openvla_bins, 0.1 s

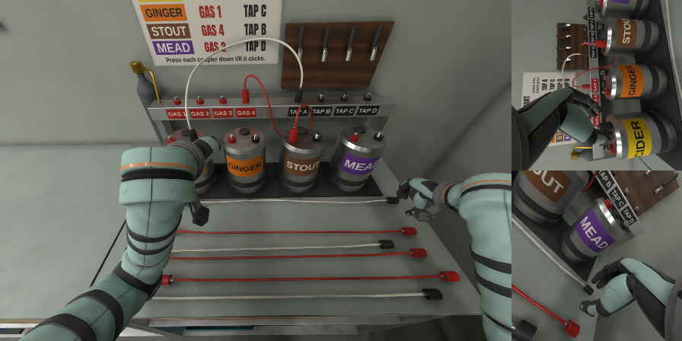R 386 85 486, 12 64 76, 10 -77 63, 34, tips 13 16 105, 17 63 106, 3 63 105. L -124 -26 418, -44 13 89, -58 71 -40, 34, tips 13 -16 105, 18 -63 105, 4 -63 105. Base. Head 0 32. Camera 532, -2 -70 -71

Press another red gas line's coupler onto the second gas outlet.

132 130 128 127 128 125 109 128 128 128 128 128 128 128 128 128 122 135 132 124 126 120 110 128 128 128 128 128 128 128 128 128 128 128 128 128 128
